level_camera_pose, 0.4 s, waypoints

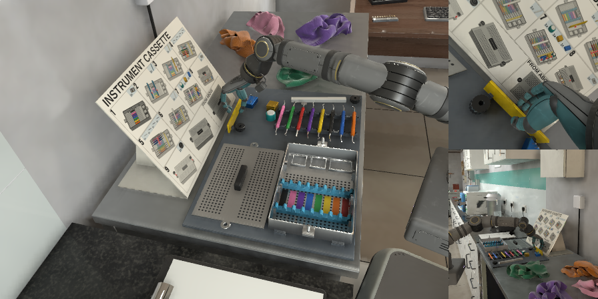R -33 607 845, 0 100 0, -96 0 29, 22, tips 12 22 104, 18 56 105, 3 57 105. Base. Camera 642, -7 67 74, 99 11 0
R492652461500600500404500529022t500500500i500500500m500500500 B500500500

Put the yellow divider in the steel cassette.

R492652461500600500404500528014t500504500i500496500m500495500
